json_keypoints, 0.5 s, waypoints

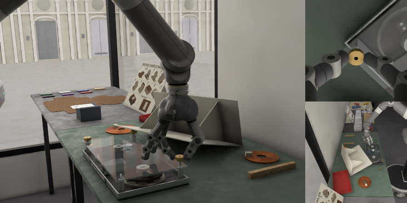R 644 -81 946, 0 0 -100, -79 61 0, 22, tips 0 -23 175, 30 95 176, 0 21 177, -30 95 176. Base. Camera 301 -994 1292, 28 94 -19, 96 -29 -4
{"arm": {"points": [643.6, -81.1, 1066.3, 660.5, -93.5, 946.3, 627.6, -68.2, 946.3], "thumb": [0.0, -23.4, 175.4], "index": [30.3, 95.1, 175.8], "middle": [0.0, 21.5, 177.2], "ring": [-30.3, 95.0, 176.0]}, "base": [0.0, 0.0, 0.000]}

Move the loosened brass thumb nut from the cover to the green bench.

{"arm": {"points": [620.5, -39.7, 1119.2, 629.7, -49.7, 999.2, 612.1, -29.7, 999.1], "thumb": [0.0, -15.2, 172.8], "index": [30.3, 94.9, 175.9], "middle": [0.0, 8.0, 172.5], "ring": [-30.3, 94.6, 176.1]}, "base": [-0.5, 0.0, 0.000]}
